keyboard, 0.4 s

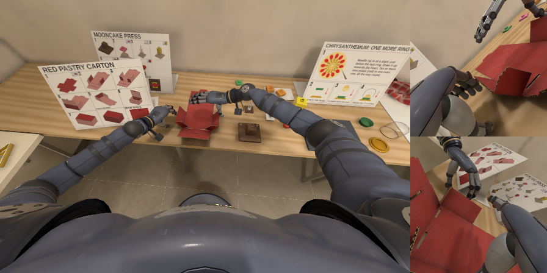R 9 551 469, -37 93 7, -91 -38 18, 96, tips 15 -37 106, 26 141 101, 4 145 110, -17 142 101, -31 124 85. L -179 580 436, 22 90 38, -44 44 -78, 55, tips 15 -12 125, 21 -82 126, 4 -82 126, -12 -82 122, -27 -85 109. Base. Camera 614, 0 87 50, 100 0 0

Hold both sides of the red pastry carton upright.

R> a19 r3 w2 l1 L> d27 r3 s3 x14 thumb 1 -16 -1 index 0 8 -1 middle 0 3 0 ring 0 3 0 little 0 4 0
